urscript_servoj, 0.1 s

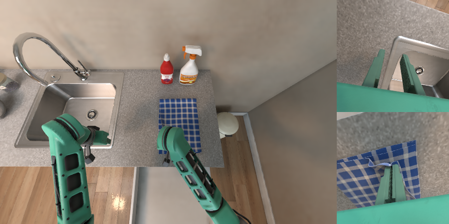R joints -35 -26 46 87 130 135 163, 323 -6 187, 0 2 -100, -3 100 2, 3. L joints 10 -59 87 79 129 136 118, 335 298 259, 0 0 -100, 0 100 0, 34. Torso joints 485. Base. Head 0 69. Camera 256 0 851, 36 0 -93, 0 -100 0
servoj([-0.6097, -0.4454, 0.8031, 1.5157, 2.2751, 2.3604, 2.8438]) # right
rq_move(248) # right
servoj([0.1823, -1.0353, 1.5168, 1.3819, 2.2534, 2.3689, 2.0673]) # left
rq_move(172) # left
set_torso([0.485])
set_base([0.000, 0.000, 0.0000])
set_head([-0.0016, 1.2006])

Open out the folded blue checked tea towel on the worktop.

servoj([-0.5401, -0.4735, 0.8912, 1.4934, 2.2160, 2.4403, 2.6291]) # right
rq_move(241) # right
servoj([0.1204, -1.0120, 1.4207, 1.4770, 2.2218, 2.4151, 2.0968]) # left
set_torso([0.487])
set_base([0.000, 0.000, 0.0001])
